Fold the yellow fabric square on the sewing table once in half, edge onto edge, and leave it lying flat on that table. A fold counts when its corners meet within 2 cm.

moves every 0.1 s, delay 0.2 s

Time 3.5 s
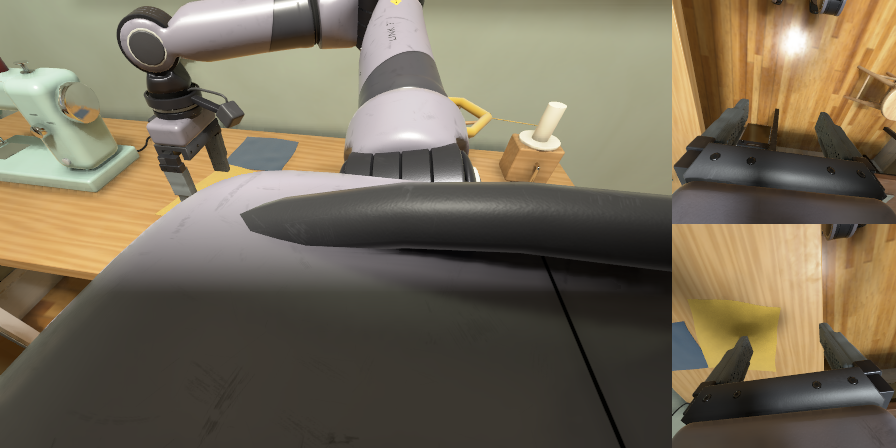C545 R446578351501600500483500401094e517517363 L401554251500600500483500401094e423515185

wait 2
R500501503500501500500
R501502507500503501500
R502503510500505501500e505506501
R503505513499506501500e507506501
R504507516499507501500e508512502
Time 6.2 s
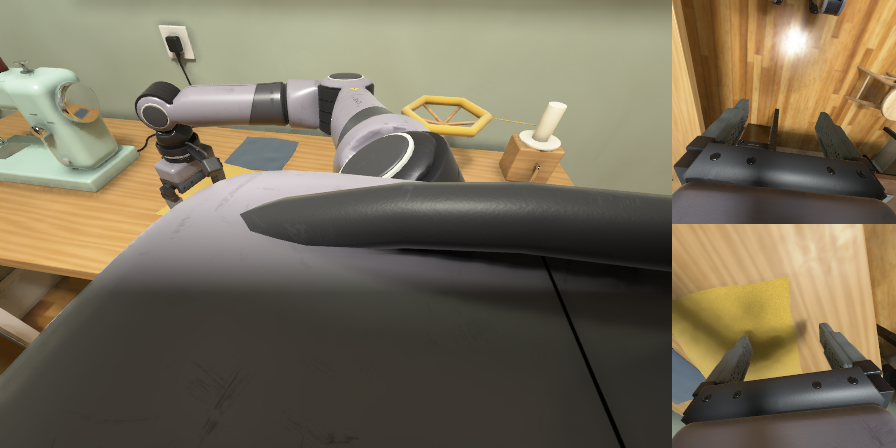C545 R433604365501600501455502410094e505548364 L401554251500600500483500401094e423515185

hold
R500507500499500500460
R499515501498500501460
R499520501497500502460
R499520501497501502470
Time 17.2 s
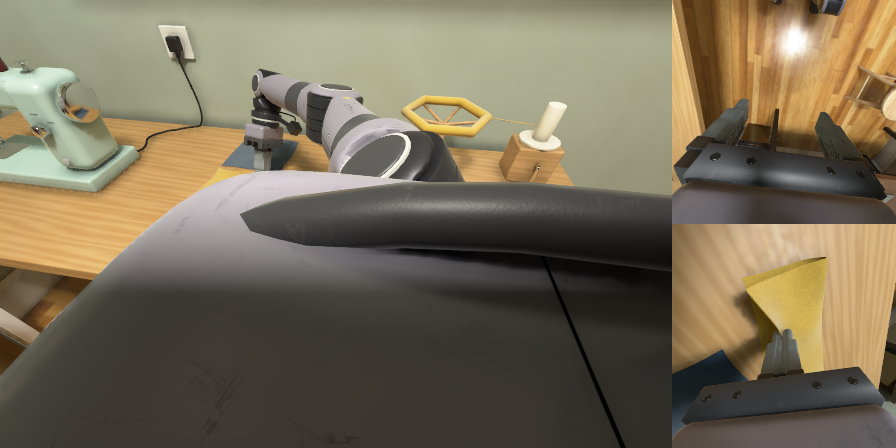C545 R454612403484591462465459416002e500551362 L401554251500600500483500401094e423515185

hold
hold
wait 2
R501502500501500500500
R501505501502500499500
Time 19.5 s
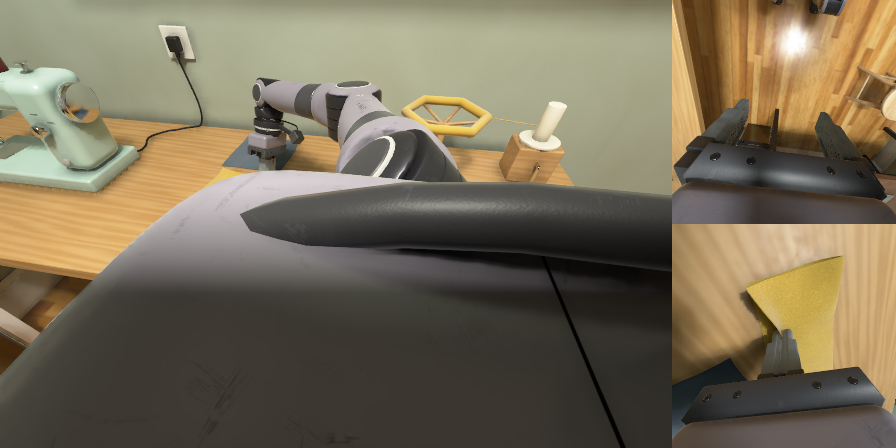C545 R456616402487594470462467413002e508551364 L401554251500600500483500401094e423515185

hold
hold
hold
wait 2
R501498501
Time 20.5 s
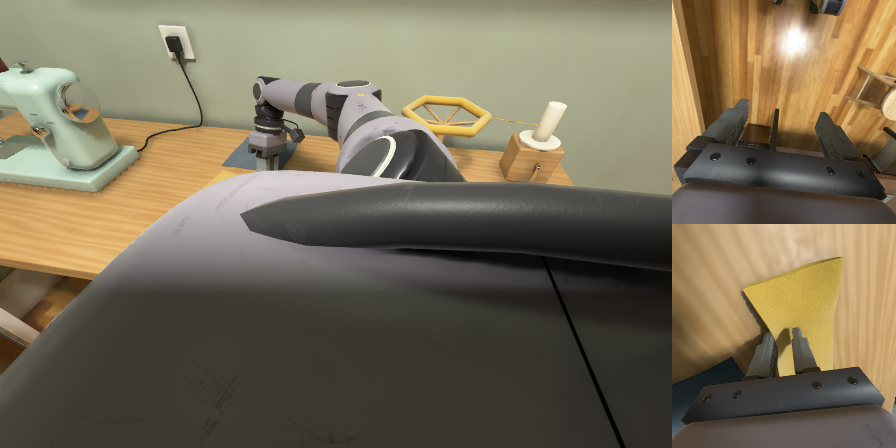C545 R457615403487594470462467413025e508550364 L401554251500600500483500401094e423515185

R500466497504499498500
R498469493506498497540
R497474491507498497533
R497481492507498498500
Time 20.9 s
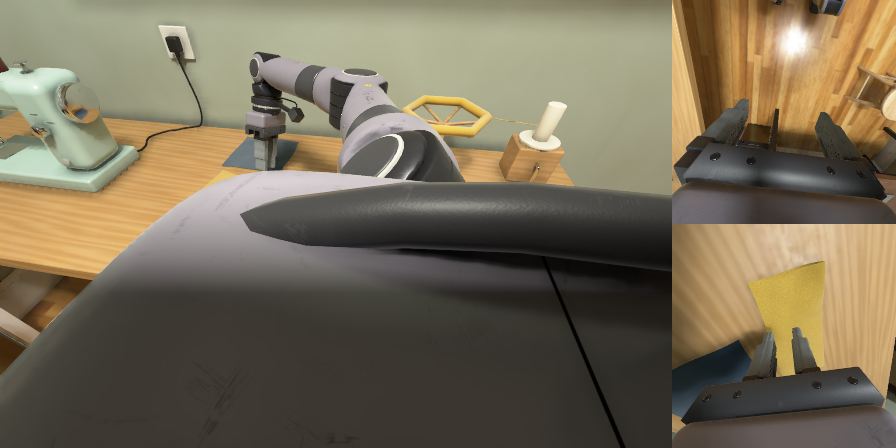C545 R457603404488595472462470412037e511546365 L401554251500600500483500401094e423515185

R499490495
hold
hold
hold
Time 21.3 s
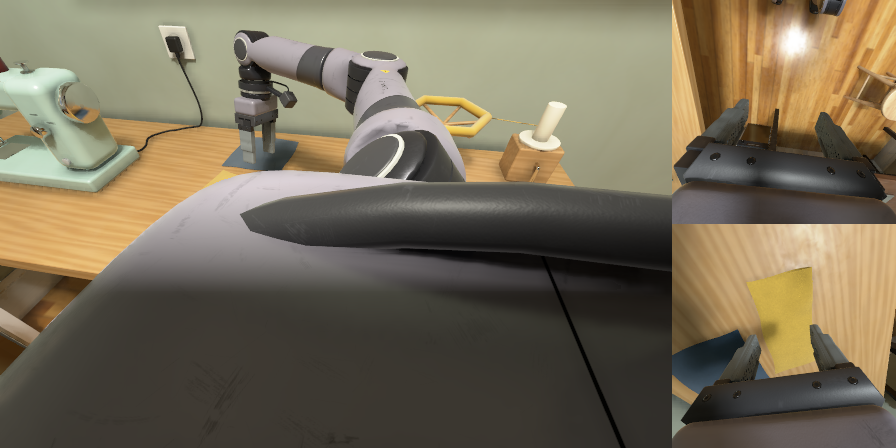C545 R456594401492598481464479409070e516541365 L401554251500600500483500401094e423515185

R502508492502500499493
R505516484505500498500
R508521478506500497500
R510525474507500497500
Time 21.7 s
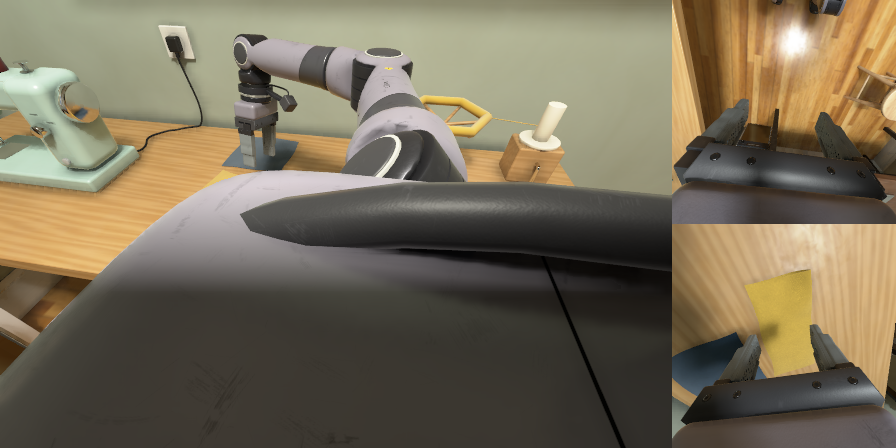C545 R457597399493598483464482409070e518540365 L401554251500600500483500401094e423515185

R510526472507500497500
R510525473507500497493
R509522476506500498500
R507519481504500498493
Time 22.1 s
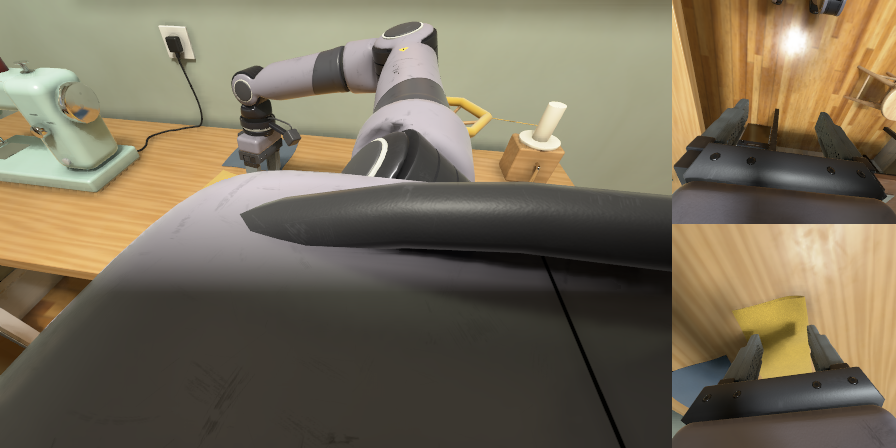C545 R461607387497600494463494407056e526532364 L401554251500600500483500401094e423515185

R504519489502500499500
R500519497501500500493
R500515500
R500509500500500500493
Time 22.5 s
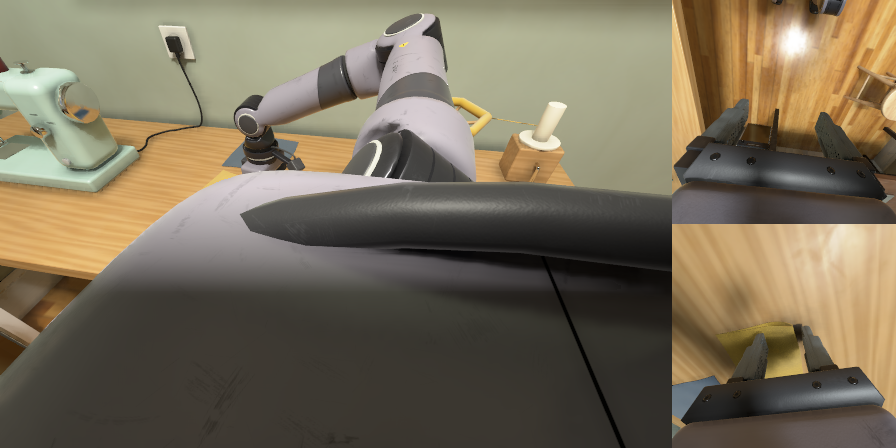C545 R464616380500600500463500407042e527530364 L401554251500600500483500401094e423515185

R500504500
R500503499499500500493
R500496499
R500488499499500500493
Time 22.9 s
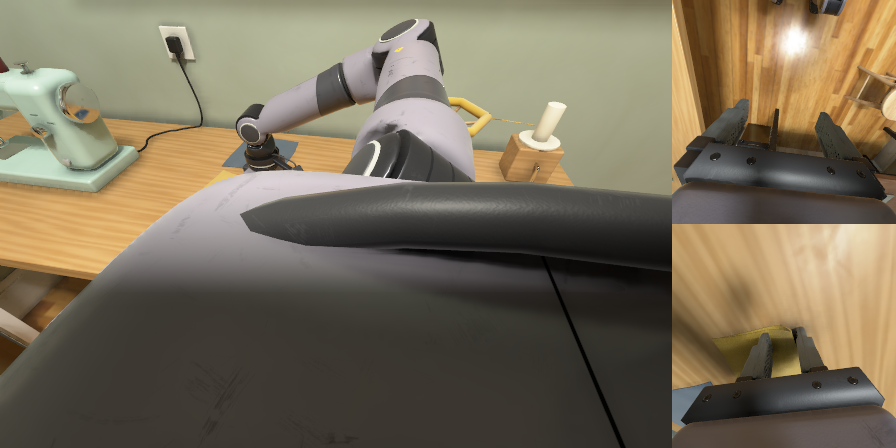C545 R463619381499600501463500407028e526532364 L401554251500600500483500401094e423515185

R500476500e509494498
R500467500500500500493
R500460500
R500460500500500500494
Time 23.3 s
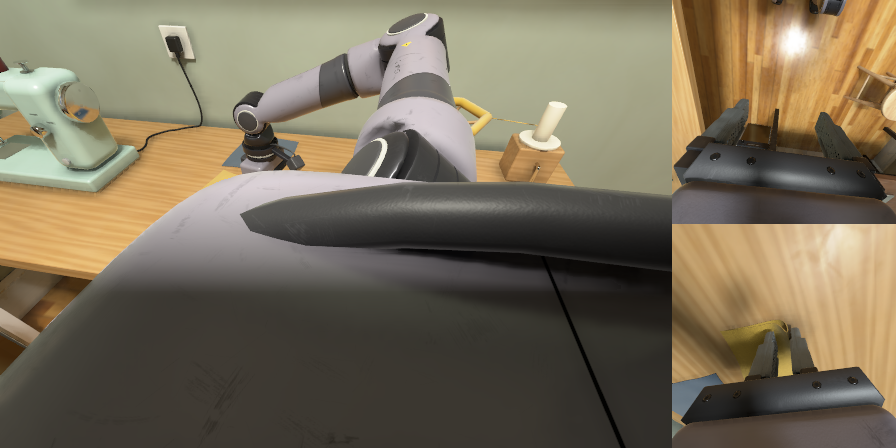C545 R464612380499600500463500407014e528530363 L401554251500600500483500401094e423515185

R500475500
R500492500
hold
hold
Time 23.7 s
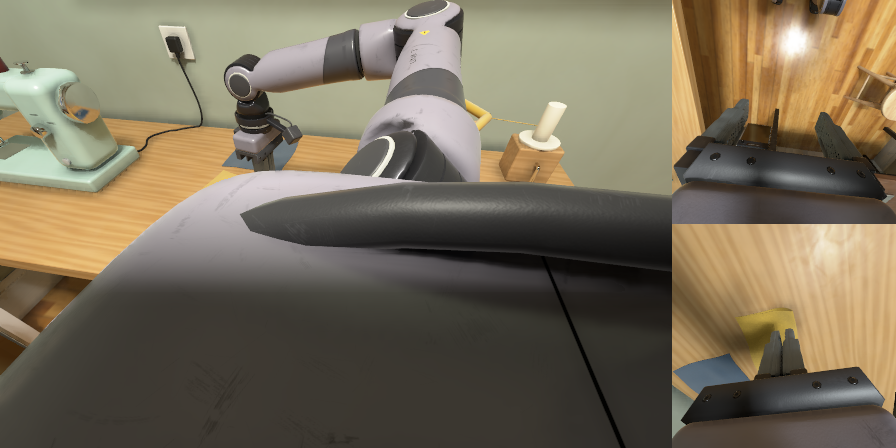C545 R463598380499600500463500407007e532526362 L401554251500600500483500401094e423515185

R499493496500500500524
R497484492500500500540
R496476489500500500540
R495473488500500500540
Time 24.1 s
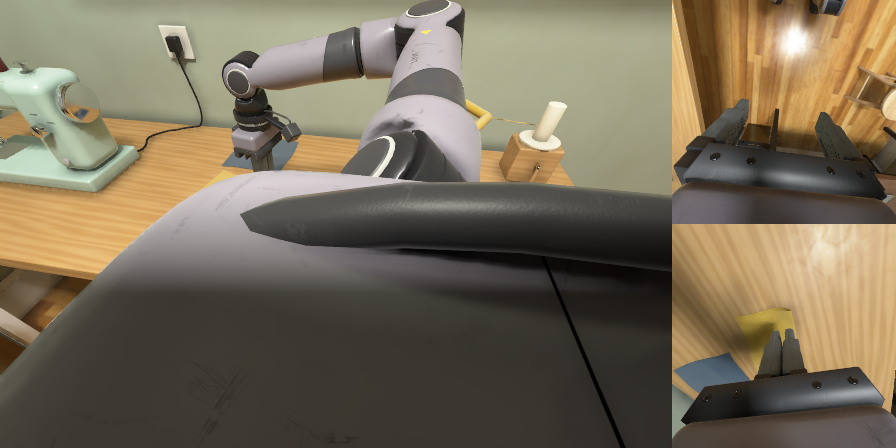C545 R463596379499600500463500407007e532526362 L401554251500600500483500401094e423515185

R496478490500500500540
R497485493499500499540
R498492496499500499511
R500498499500500500500
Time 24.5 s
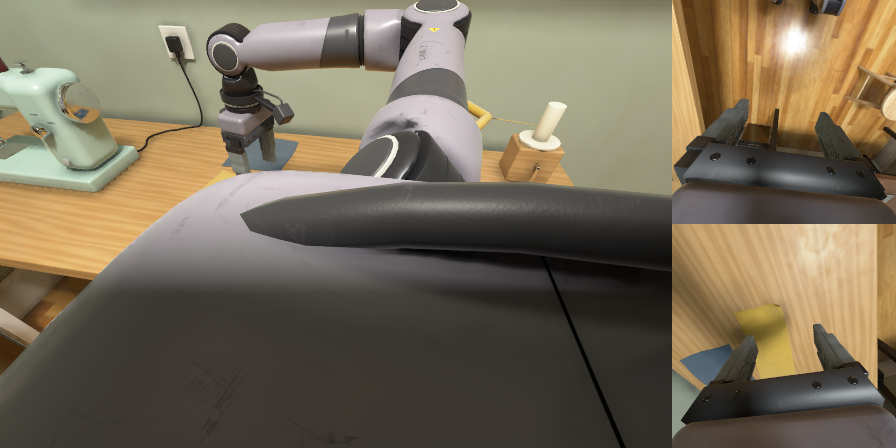C545 R461586375499600500463500407089e533525362 L401554251500600500483500401094e423515185

hold
R500500500
hold
hold
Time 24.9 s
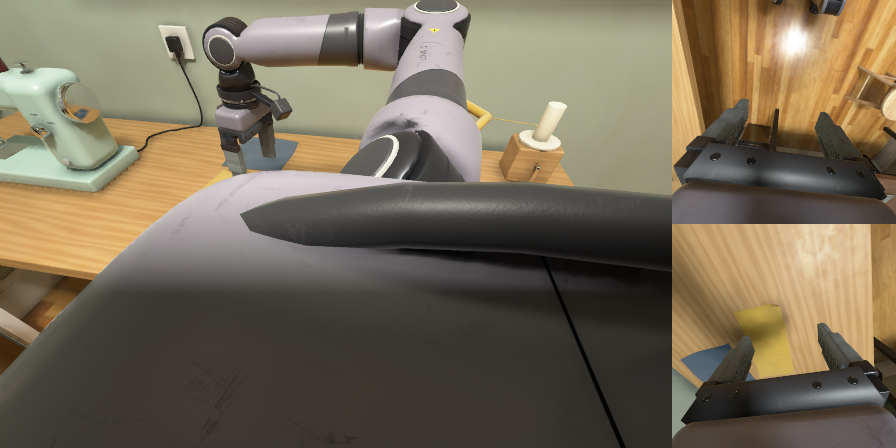C545 R461585374500600500463500407090e533526362 L401554251500600500483500401094e423515185

hold
hold
hold
hold
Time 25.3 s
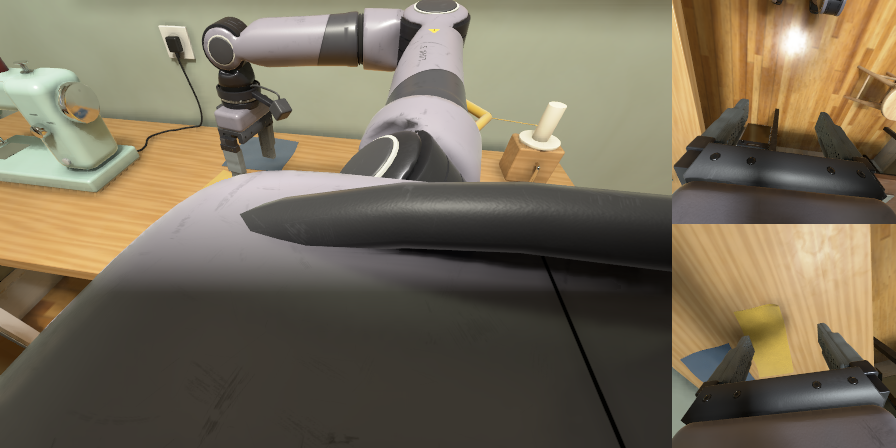C545 R461585374500600500463500407090e532526362 L401554251500600500483500401094e423515185

hold
hold
hold
hold
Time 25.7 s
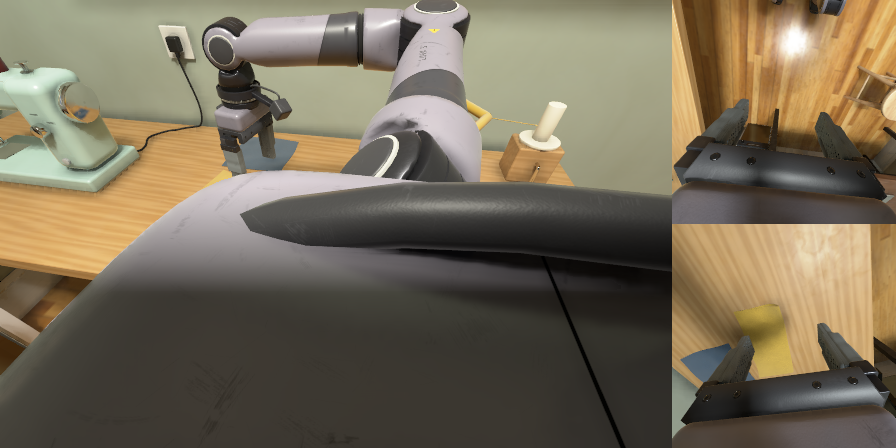C545 R461585374500600500463500407090e532526362 L401554251500600500483500401094e423515185

done
